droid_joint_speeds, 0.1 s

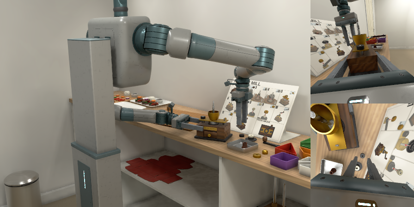R joints 76 37 -97 92 77 -74 -39, 624 -215 82, 0 0 -100, 99 12 0, 38. L joints 7 23 -46 97 109 -22 91, 492 -79 58, 39 -91 -9, -92 -40 0, 100. Torso joints 879. Base. Camera -842 -1400 607, 59 78 -22, 79 -61 -3

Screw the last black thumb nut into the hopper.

[-0.05, -0.04, -0.06, -0.11, -0.01, 0.08, -0.74, 0.70, 0.00, 0.00, 0.00, 0.00, 0.00, 0.00, 0.00, 0.30, 0.000, 0.000, 0.000, 0.00]
